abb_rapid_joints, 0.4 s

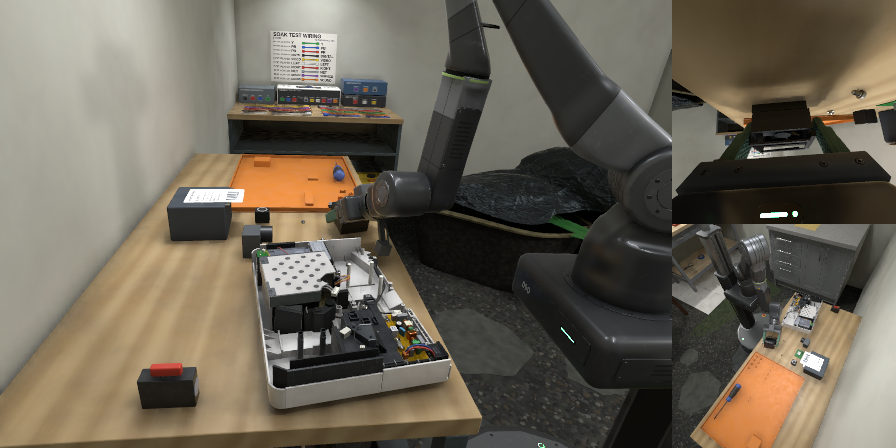R joints 25 55 118 -132 53 -6, 475 -295 32, 29 -80 -53, 94 34 0, 80. Torso joints 490. Camera 566 523 379, -7 -91 -41, -100 6 5
MoveAbsJ [25.1,55.0,118.0,-131.6,53.5,-6.2], vmax, fine, tool0;
g_MoveTo 80.4;
Set_torso [489.6];

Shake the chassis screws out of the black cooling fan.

MoveAbsJ [25.1,54.9,118.0,-131.5,53.3,-6.4], vmax, fine, tool0;
g_MoveTo 57.5;
